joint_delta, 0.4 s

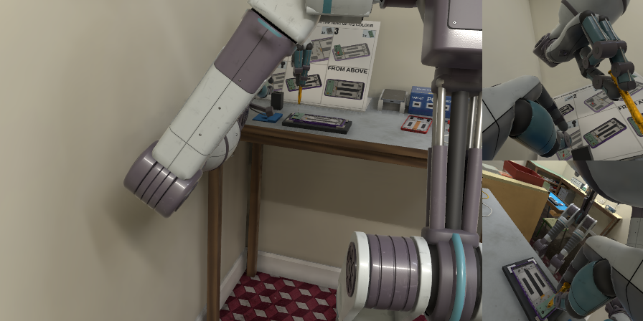R joints 111 -19 -103 41 -58 115 44, 635 253 941, -8 -10 -99, -93 -34 11, 0, tips 22 46 153, 25 67 155, 9 56 78. L joints 15 34 1 108 23 10 24, 706 349 906, 88 -31 -36, -41 -10 -91, 0, tips 22 -45 154, 25 -71 155, 9 -55 93. Torso joints 462. Base. Camera -817 214 1254, 92 13 -37, 15 -99 3

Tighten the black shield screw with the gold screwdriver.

R575463384602409503180501t504518494i503482493m500500500 L501501500502500498500501t500500500i500500501m500499500 T499 B500500500
